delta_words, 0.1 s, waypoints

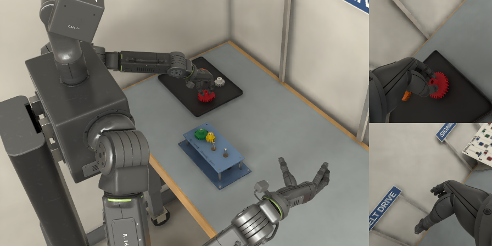R 205 891 751, 20 -1 98, 98 7 -20, 81, tips 13 -10 103, 18 89 104, 3 89 105, -11 90 102, -24 88 86. L -14 1237 1420, 4 100 3, -87 4 -49, 12, tips 13 -26 104, 20 -51 105, 5 -50 105, -8 -34 50, -18 -33 45. Base. Camera 1275, -5 70 71, 100 8 0

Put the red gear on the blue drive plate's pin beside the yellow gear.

R right 0 tipaway 0 L right 3 up 54 near 62 cw 8 close 12t501491497i499505498m500504498r499500498l500499499 B501500500
